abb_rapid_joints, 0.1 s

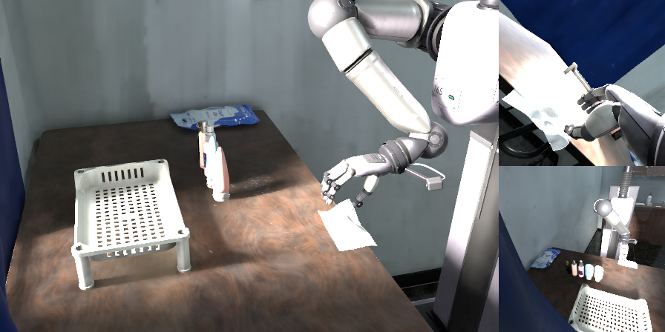R joints 105 -10 49 129 -145 -105 151, 365 80 816, 50 0 -87, 87 0 50, 40, tips 12 13 104, 18 66 105, 3 66 105, -10 66 102. Torso joints 700. Camera 738 835 1325, -22 -86 -46, -97 25 0
MoveAbsJ [104.5,-10.4,49.4,128.6,-144.8,-105.3,150.7], vmax, fine, tool0;
g_MoveTo 39.7;
Set_thumb [12.3,13.2,104.2];
Set_index [17.5,65.6,104.9];
Set_middle [3.3,65.6,105.2];
Set_ring [-10.2,65.9,102.5];
Set_torso [700.4];

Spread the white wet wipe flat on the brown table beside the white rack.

MoveAbsJ [104.7,-10.8,50.1,126.7,-144.4,-104.2,149.5], vmax, fine, tool0;
g_MoveTo 40.0;
Set_thumb [12.4,13.0,104.2];
Set_index [17.5,65.7,104.9];
Set_middle [3.3,65.7,105.2];
Set_ring [-10.2,66.1,102.5];
